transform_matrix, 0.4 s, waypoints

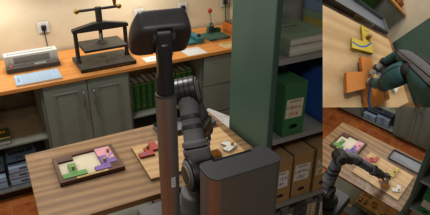R 458 -233 900, 0 0 -100, 73 -68 0, 7, tips 13 30 104, 18 48 105, 3 49 105. Base. Camera -908 513 1851, 83 -34 -44, -39 -92 -5
matrix: 0.680 0.734 0.000 0.458 0.734 -0.680 0.001 -0.233 0.001 -0.001 -1.000 0.900; gripper: 0.007; thumb: 0.013 0.030 0.104; index: 0.018 0.048 0.105; middle: 0.003 0.049 0.105
base: 0.000 0.000 0.000

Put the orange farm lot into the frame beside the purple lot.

matrix: 0.674 0.739 0.000 0.458 0.739 -0.674 0.001 -0.233 0.001 0.000 -1.000 0.906; gripper: 0.000; thumb: 0.014 0.035 0.103; index: 0.017 0.046 0.104; middle: 0.004 0.048 0.104
